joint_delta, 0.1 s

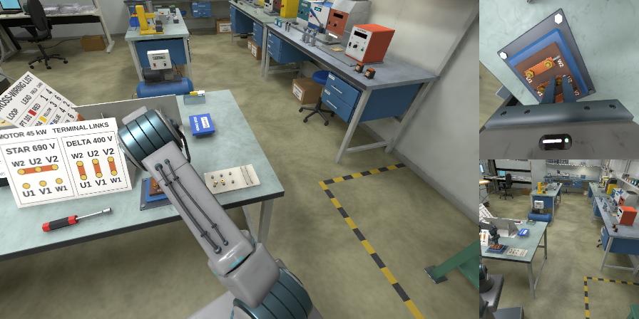R joints -17 52 -21 76 20 56 122, 681 56 71, 0 0 -100, 78 -63 0, 12. Torso joints 555. Base. Camera -5 108 722, 63 -38 -68, -51 -86 0

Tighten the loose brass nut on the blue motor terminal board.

R500500500500500500500515 B500500500
